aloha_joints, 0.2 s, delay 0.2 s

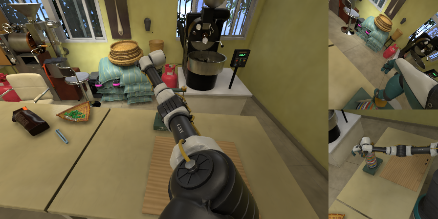R joints 52 52 48 18 -71 18, 471 -757 327, 4 -5 -100, 61 -79 7, 57, tips 18 12 124, 24 84 125, 7 84 125, -10 40 66, -21 39 60. Torso joints 453. Base. Head -62 38. Camera 33 -82 748, 37 -69 -63, -88 -47 0
[0.915, 0.911, 0.840, 0.317, -1.235, 0.318, 0.59, 0.018, 0.012, 0.124, 0.024, 0.084, 0.125, 0.007, 0.084, 0.125, -0.010, 0.040, 0.066, -0.021, 0.039, 0.060, 0.453, 0.000, 0.000, 0.000, -1.078, 0.671]

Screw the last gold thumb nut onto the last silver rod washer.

[0.996, 0.903, 0.730, 0.286, -1.186, 0.256, 0.58, 0.011, 0.013, 0.125, 0.024, 0.084, 0.125, 0.007, 0.084, 0.125, -0.010, 0.040, 0.066, -0.021, 0.039, 0.059, 0.453, 0.000, 0.000, 0.000, -1.076, 0.670]
